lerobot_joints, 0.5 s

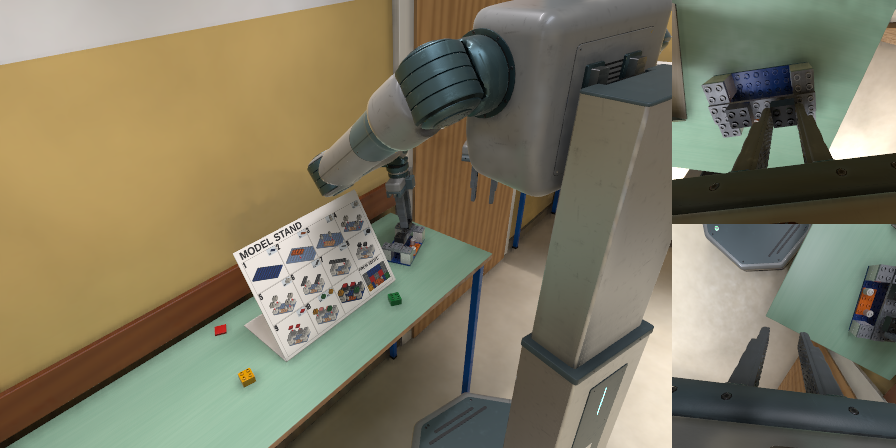R joints 48 48 -81 137 54 -94 141, 362 -201 208, 0 0 -100, 83 56 0, 39. L joints 52 7 -81 74 -120 82 100, 542 -58 93, -11 -8 -99, 57 -82 0, 30. Torso joints 916. Base. Camera -449 701 853, 76 -39 -52, -49 -87 -8
{"right_j1.pos": 47.6, "right_j2.pos": 47.6, "right_j3.pos": -81.1, "right_j4.pos": 136.7, "right_j5.pos": 53.7, "right_j6.pos": -94.1, "right_j7.pos": 141.3, "right_grip.pos": 31, "left_j1.pos": 52.0, "left_j2.pos": 6.8, "left_j3.pos": -80.9, "left_j4.pos": 74.1, "left_j5.pos": -119.5, "left_j6.pos": 81.5, "left_j7.pos": 100.2, "left_grip.pos": 24, "t1.pos": 915.8, "forward.pos": 0.0, "left.pos": 0.0, "turn_left.pos": 0.0}

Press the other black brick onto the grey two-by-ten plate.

{"right_j1.pos": 47.6, "right_j2.pos": 47.6, "right_j3.pos": -81.1, "right_j4.pos": 136.7, "right_j5.pos": 53.7, "right_j6.pos": -94.1, "right_j7.pos": 141.3, "right_grip.pos": 30, "left_j1.pos": 51.5, "left_j2.pos": 6.4, "left_j3.pos": -81.2, "left_j4.pos": 73.3, "left_j5.pos": -119.9, "left_j6.pos": 80.9, "left_j7.pos": 99.9, "left_grip.pos": 0, "t1.pos": 915.8, "forward.pos": 0.1, "left.pos": -0.1, "turn_left.pos": 0.0}
